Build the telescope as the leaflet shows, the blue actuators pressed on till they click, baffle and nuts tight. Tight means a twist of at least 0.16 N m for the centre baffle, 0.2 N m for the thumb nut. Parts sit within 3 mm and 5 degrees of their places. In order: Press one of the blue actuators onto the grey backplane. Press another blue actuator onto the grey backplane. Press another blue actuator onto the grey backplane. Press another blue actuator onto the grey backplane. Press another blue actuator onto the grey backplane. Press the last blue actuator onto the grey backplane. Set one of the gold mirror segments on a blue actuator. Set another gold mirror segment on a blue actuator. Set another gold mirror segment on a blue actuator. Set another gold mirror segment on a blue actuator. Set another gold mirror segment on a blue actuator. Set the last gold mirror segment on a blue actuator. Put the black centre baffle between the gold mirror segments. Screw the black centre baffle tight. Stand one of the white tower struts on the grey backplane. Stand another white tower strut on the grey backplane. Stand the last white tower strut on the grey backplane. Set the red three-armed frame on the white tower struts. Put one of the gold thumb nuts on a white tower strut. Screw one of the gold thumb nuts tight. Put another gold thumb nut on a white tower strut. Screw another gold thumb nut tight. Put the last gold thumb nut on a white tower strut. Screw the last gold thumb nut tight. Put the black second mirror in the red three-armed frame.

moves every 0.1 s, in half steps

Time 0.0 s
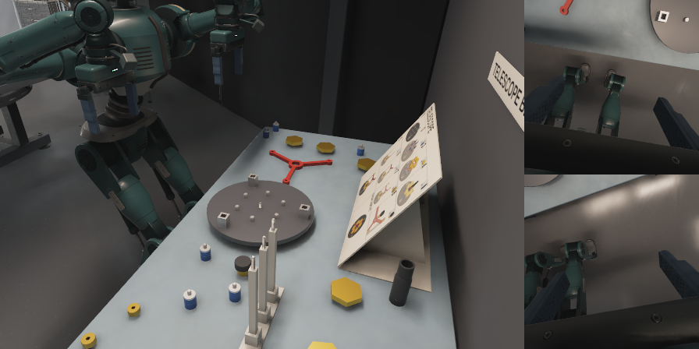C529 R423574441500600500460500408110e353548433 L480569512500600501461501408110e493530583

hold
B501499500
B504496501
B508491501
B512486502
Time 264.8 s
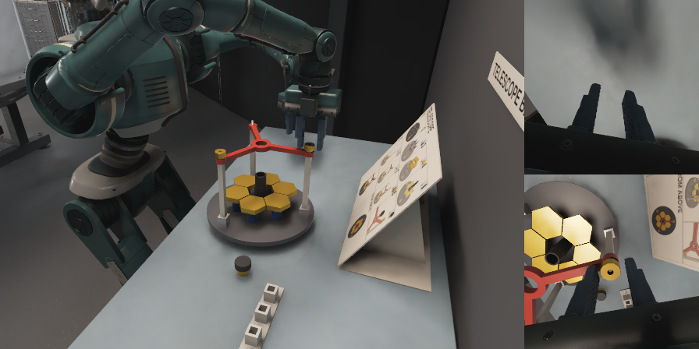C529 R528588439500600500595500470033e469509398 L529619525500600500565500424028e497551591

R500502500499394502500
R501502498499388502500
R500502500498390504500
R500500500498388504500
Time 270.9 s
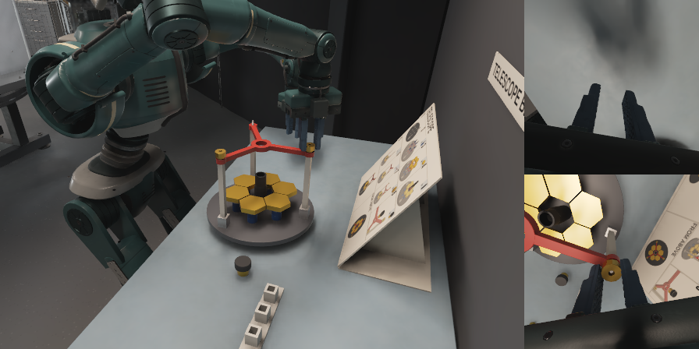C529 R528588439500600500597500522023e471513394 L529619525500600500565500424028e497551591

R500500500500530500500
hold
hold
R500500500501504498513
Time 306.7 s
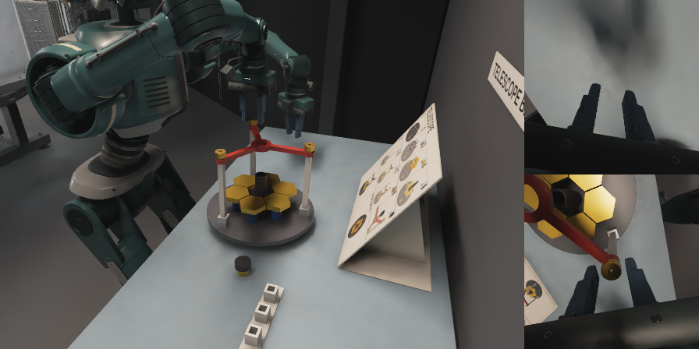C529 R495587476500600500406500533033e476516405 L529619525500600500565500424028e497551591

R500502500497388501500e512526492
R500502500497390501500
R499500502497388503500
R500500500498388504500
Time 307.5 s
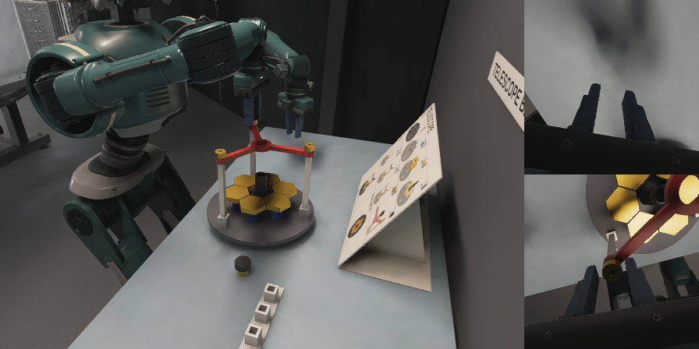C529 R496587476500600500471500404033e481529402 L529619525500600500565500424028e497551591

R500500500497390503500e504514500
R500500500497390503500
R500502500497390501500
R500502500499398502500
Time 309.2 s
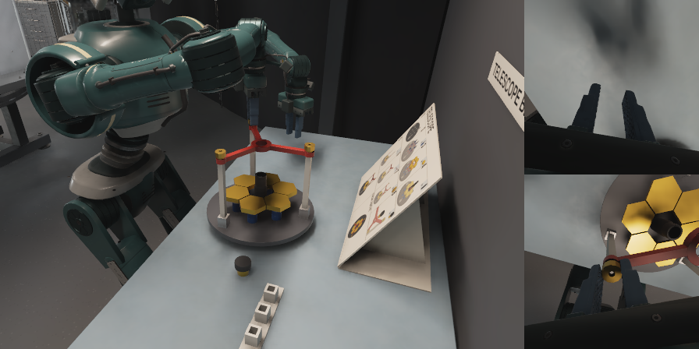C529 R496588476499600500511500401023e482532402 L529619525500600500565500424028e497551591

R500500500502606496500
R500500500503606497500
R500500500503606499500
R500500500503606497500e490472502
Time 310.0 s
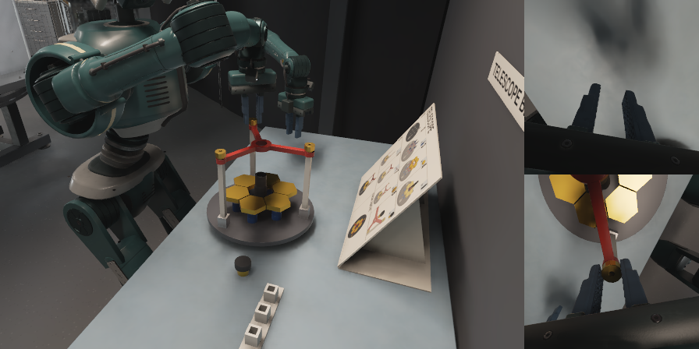C529 R495588476499600500401499487023e479522403 L529619525500600500565500424028e497551591

R502500501502608496500
R502500501502606496500
R502500501502606496500
R502500501502606496500e481462513
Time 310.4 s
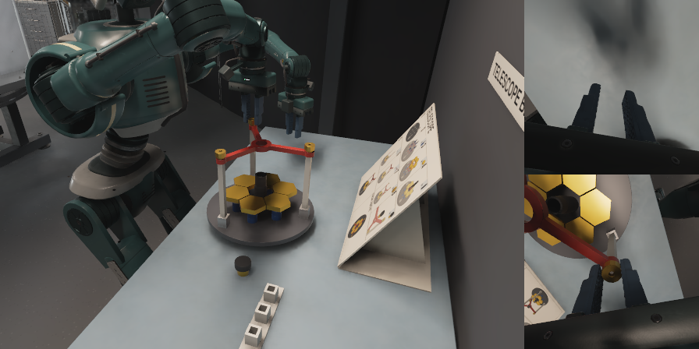C529 R495588476499600500420499559023e477516405 L529619525500600500565500424028e497551591

R502500501500608496500
R502498501500608496500
R503498499502610496500
R501498498502608496500
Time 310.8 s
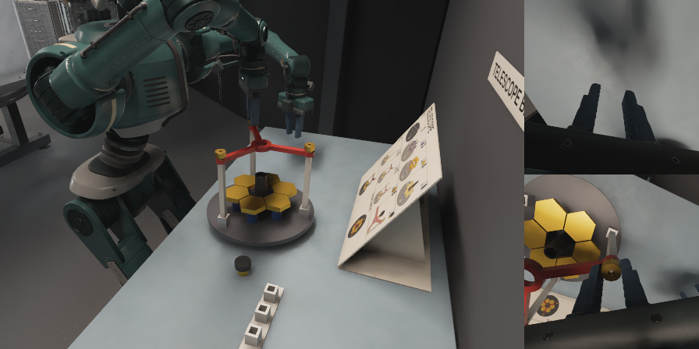C529 R496588476500600501484499599023e473509408 L529619525500600500565500424028e497551591

R498498499501608498500
R500498500501610498500
R500498500501610498500e472460531
R500498500501602498500
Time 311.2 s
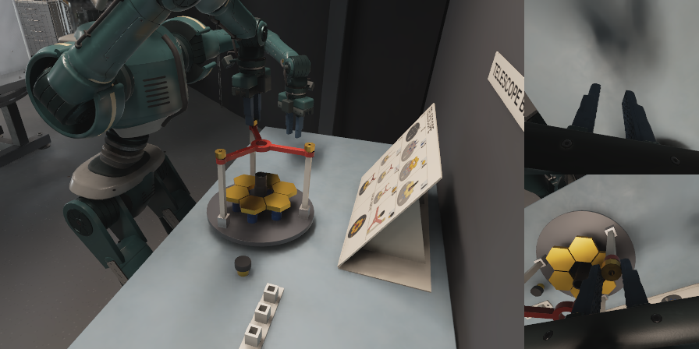C529 R495588476500600500557500582023e468501413 L529619525500600500565500424028e497551591

R500498500500564500500
R500500500500526500500
hold
hold
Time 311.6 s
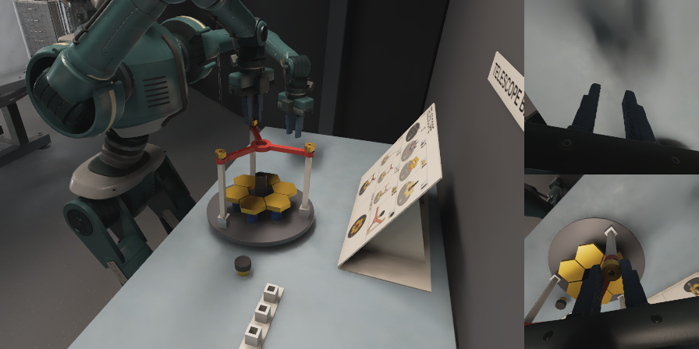C529 R495588476500600500572500569023e466499416 L529619525500600500565500424028e497551591

R500500500500520500500
R500498500502536501500
R500498500503528499500
hold
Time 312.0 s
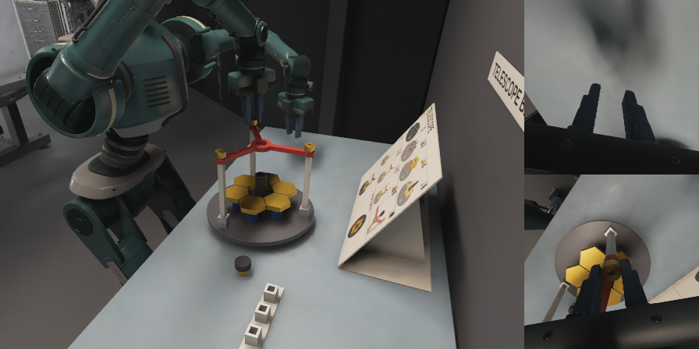C529 R495588476500600500582500557022e465498417 L529619525500600500565500424028e497551591

R500500500500504500500
hold
R500500500500502500514
hold
hold
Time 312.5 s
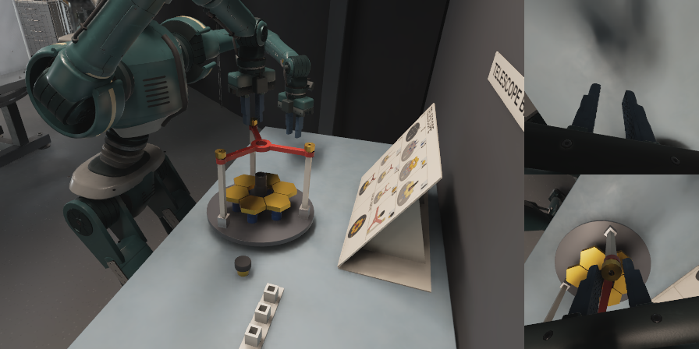C529 R495588476500600500583500556032e464497417 L529619525500600500565500424028e497551591

hold
hold
hold
R501480494
R500460480500500500522
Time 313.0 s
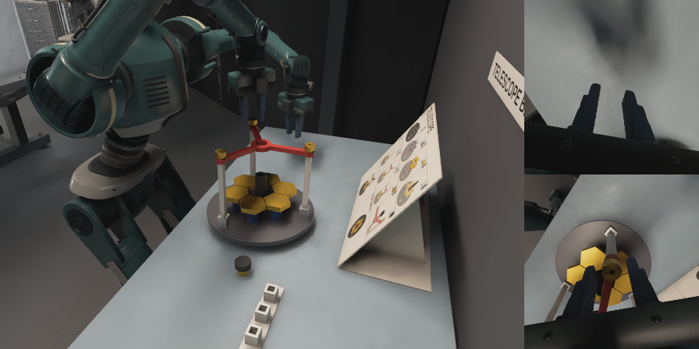C529 R495587476500600500583500556036e464497416 L529619525500600500565500424028e497551591

R503456451500498500500
R503466422
R506478401499496502500
R506488392
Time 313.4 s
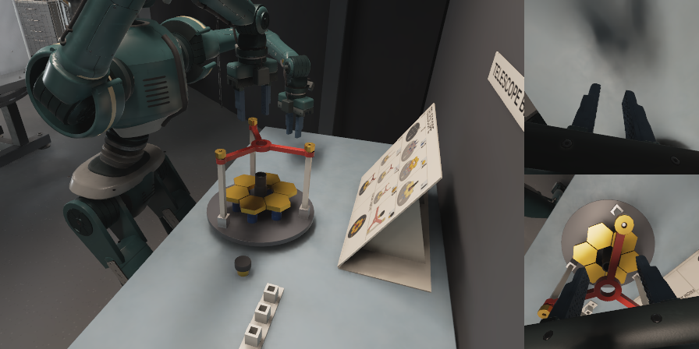C529 R497579461500600500582500557058e458495403 L529619525500600500565500424028e497551591

R502502391500496500500
R501514393500496500500
R499530396
R498544400497496501500
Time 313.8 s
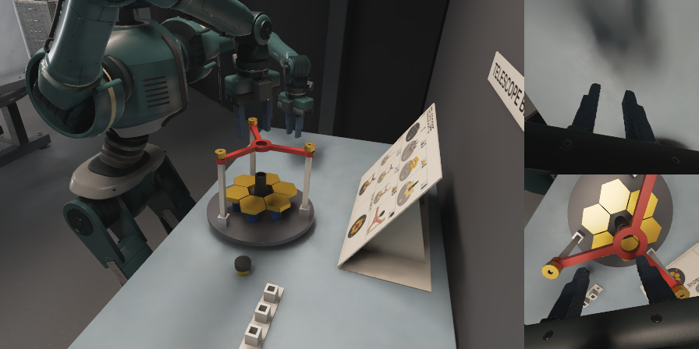C529 R497582439500600501581500559058e451498385 L529619525500600500565500424028e497551591

R496558408
R492568417500496500500
R490580427500496500500e495564434
R487588432497496501500e500590423
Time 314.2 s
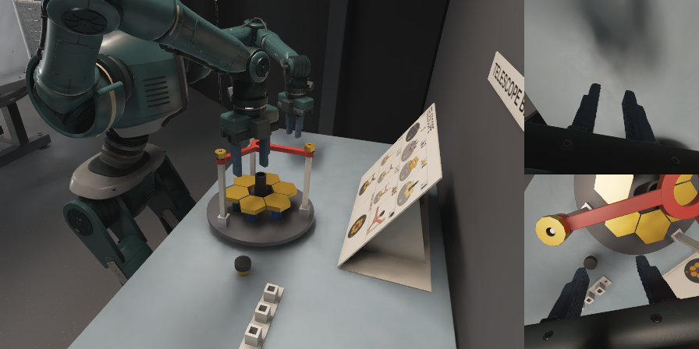C529 R496596421500600501579500562058e448507372 L529619525500600500565500424028e497551591

R486592439497496501500e498606424
R487592441e487604432
R486592439500498500500e479596444
R486588439500496500500e474586455
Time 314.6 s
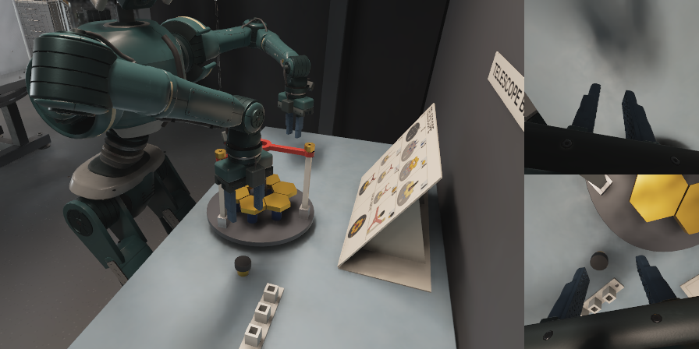C529 R493615408500600500577500563058e446529358 L529619525500600500565500424028e497551591

R488574446e472568465
R491556456498498499500e476550476
R495530473
R498510490
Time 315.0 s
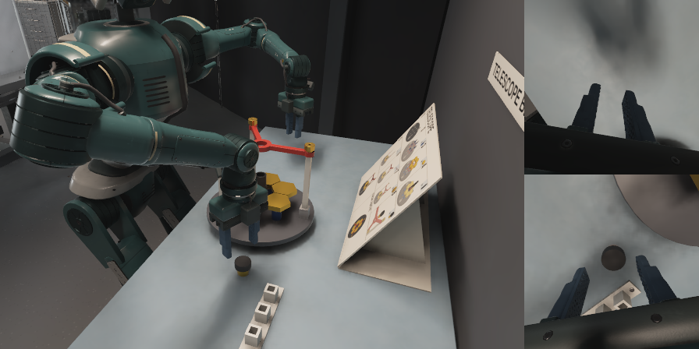C529 R491627399500600500576500565058e441540352 L529619525500600500565500424028e497551591

hold
hold
hold
R504522500
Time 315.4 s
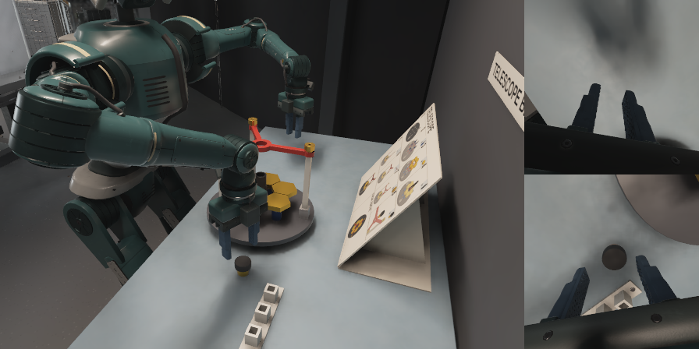C529 R491627399500600500576500565058e441540352 L529619525500600500565500424028e497551591

R509542500
R507552499e516534503
R503546499e507538499
R500526500e501530498
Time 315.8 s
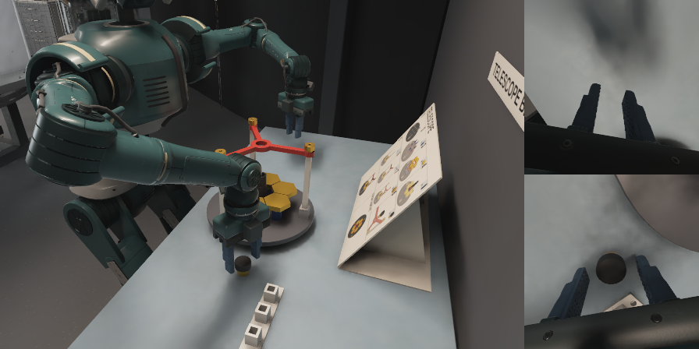C529 R492637399500600500576500565058e444546353 L529619525500600500565500424028e497551591

hold
R500500500
R500500500500500500460
R500500500500500500460
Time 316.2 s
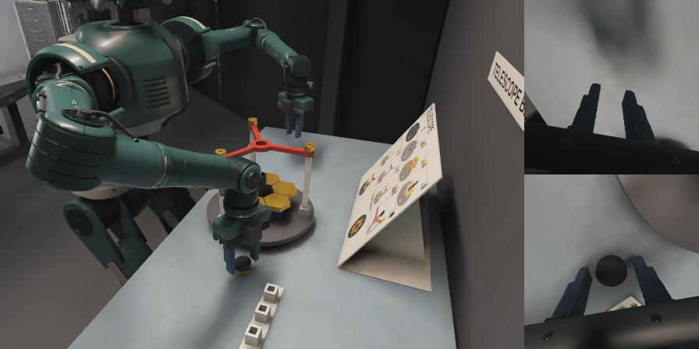C529 R492638399500600500576500565048e444548352 L529619525500600500565500424028e497551591

R500500500500500500460
R500500500500500500460
R500500500500500500464
hold
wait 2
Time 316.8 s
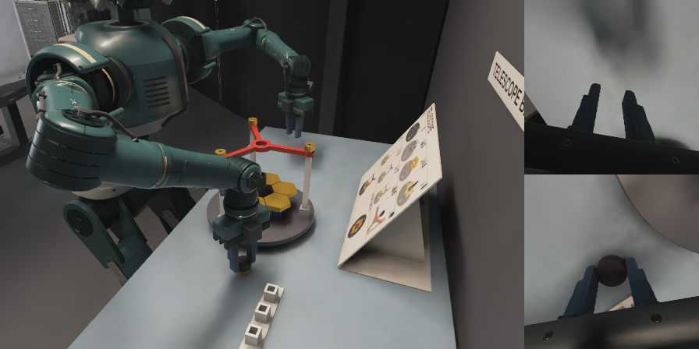C529 R492637399500600500576500565034e444548352 L529619525500600500565500424028e497551591

R500470504
R501438512
R504414528
R510404546e514452513
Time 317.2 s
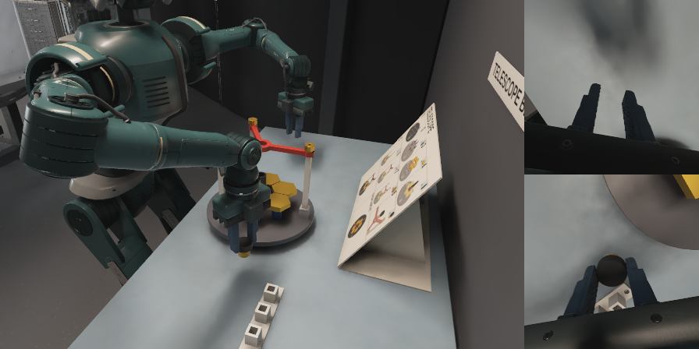C529 R493624403500600500576500565034e443543352 L529619525500600500565500424028e497551591

R513400559e527446523
R513402563e529448527
R512404565e529452529
R513406563e529452533
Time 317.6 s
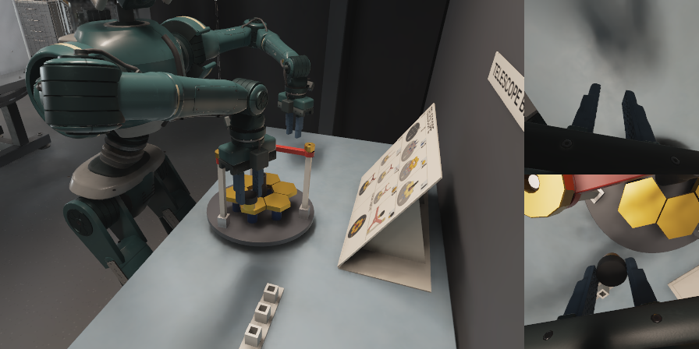C529 R495603416500600499576501565034e448532358 L529619525500600500565500424028e497551591

R515406564e529450538
R515406568501500498500e529448542
R514416575e534452551
R514428584e540456560
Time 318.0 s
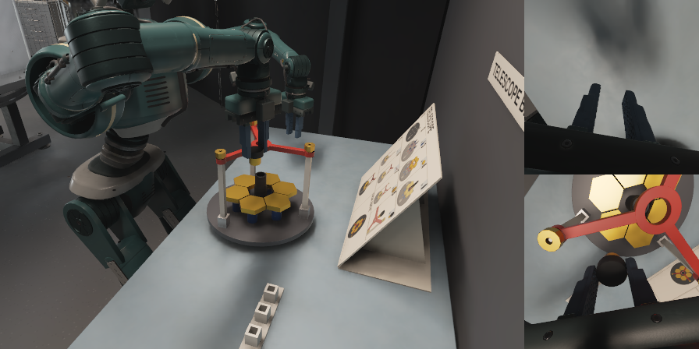C529 R498585431500600499576500565034e455522367 L529619525500600500565500424028e497551591

R513456592e547466566
R510478593
R507496571
R503504541
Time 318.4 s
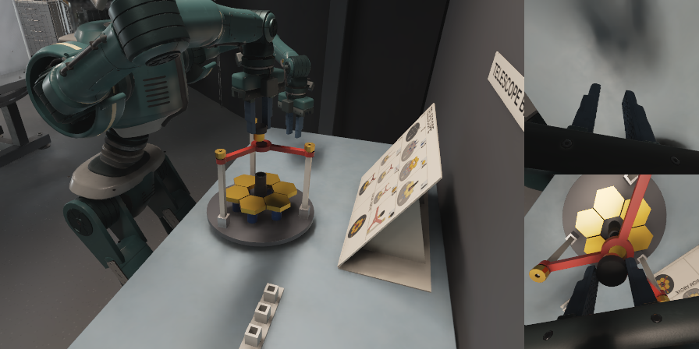C529 R500581448500600499576501565034e464516380 L529619525500600500565500424028e497551591

R502506519
hold
hold
hold
R503502497
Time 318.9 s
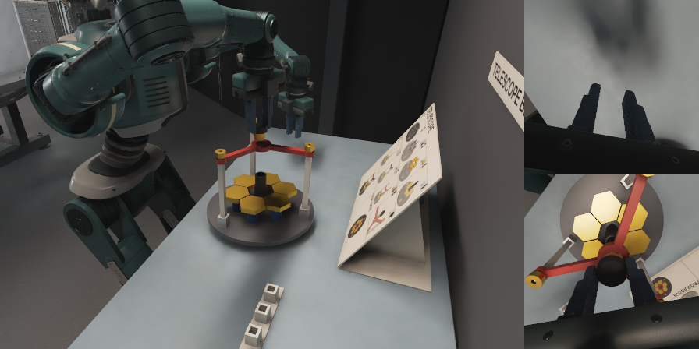C529 R500581449500600500576500565034e466516382 L529619525500600500565500424028e497551591

R507504494
R506504496
hold
R500508500
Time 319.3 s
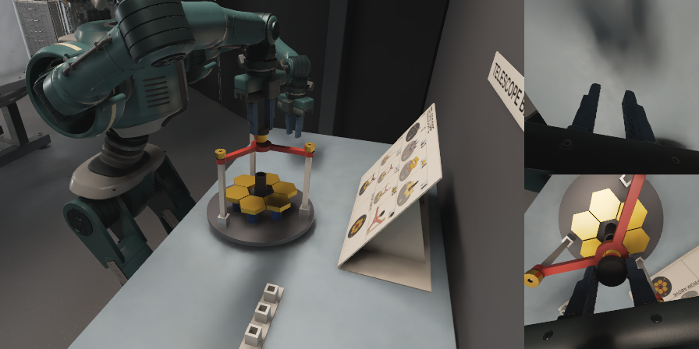C529 R501582448500600500576500565034e466517382 L529619525500600500565500424028e497551591

R500514500
R500520500
R500518500
R500510500
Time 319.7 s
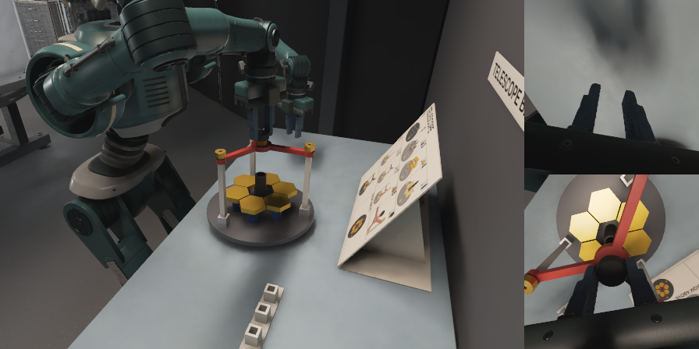C529 R501586448500600500576500565034e467518382 L529619525500600500565500424028e497551591

hold
R500500500
hold
R500502500
R500512500
R500522500500500500516
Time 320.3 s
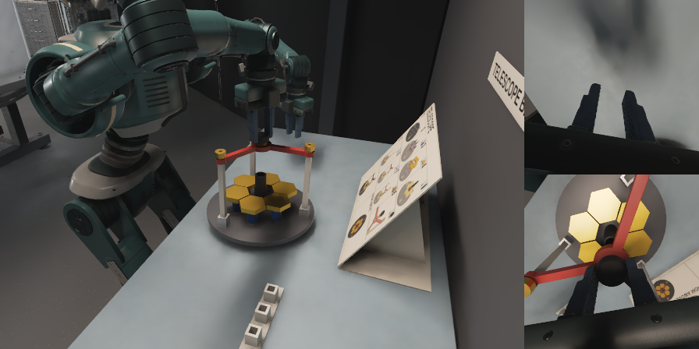C529 R501587448500600500576500565035e467519382 L529619525500600500565500424028e497551591

R500518500
hold
hold
R500500500
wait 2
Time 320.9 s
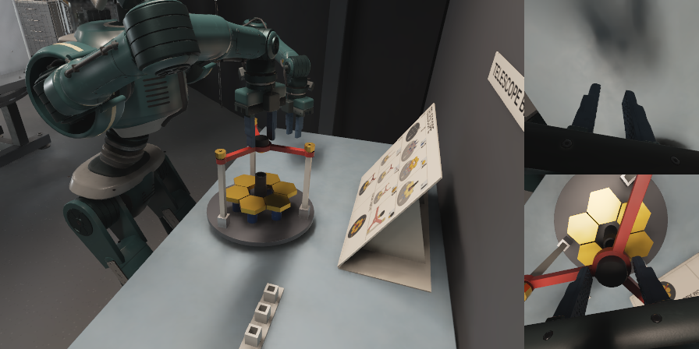C529 R501589448500600500576500565050e468520382 L529619525500600500565500424028e497551591

R498476495
R495454487
R485440465
R477440441
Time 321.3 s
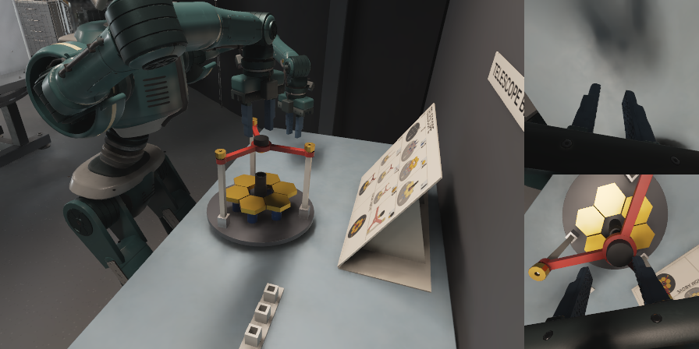C529 R499580443500600500576500565050e464517379 L529619525500600500565500424028e497551591

R471446420
R467454410
R464462406
R464468406501500503500
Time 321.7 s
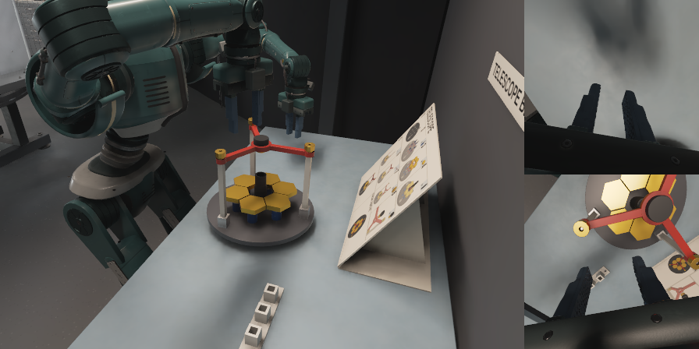C529 R492570425501600500576499565050e449517365 L529619525500600500565500424028e497551591

R470474418
R477480434e444508468
R488488464
R497496488
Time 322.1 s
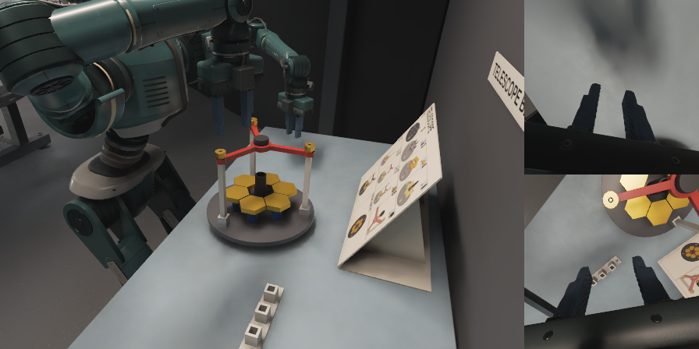C529 R488566413500600500576500565050e437519358 L529619525500600500565500424028e497551591

hold
hold
hold
hold
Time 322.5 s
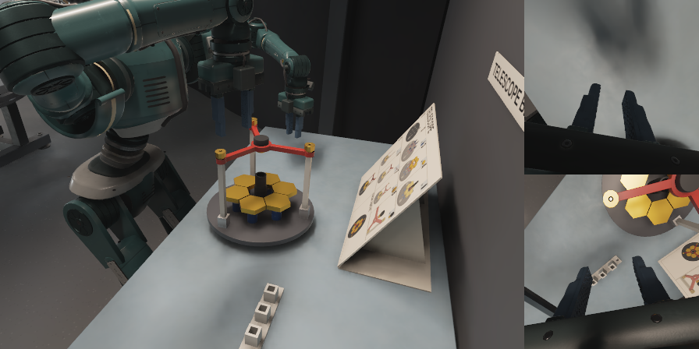C529 R489567413500600500576500565050e437519358 L529619525500600500565500424028e497551591

hold
hold
hold
hold
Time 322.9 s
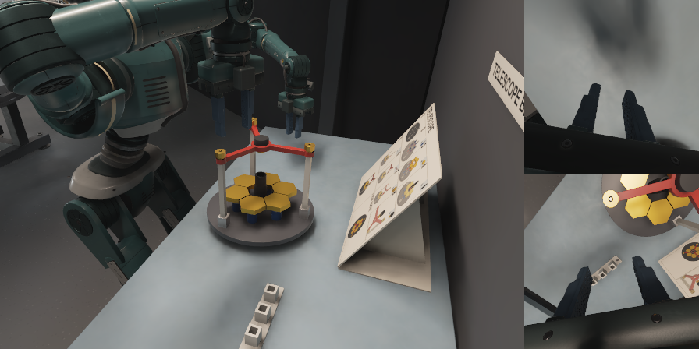C529 R489567413500600500576500565050e437519358 L529619525500600500565500424028e497551591

done
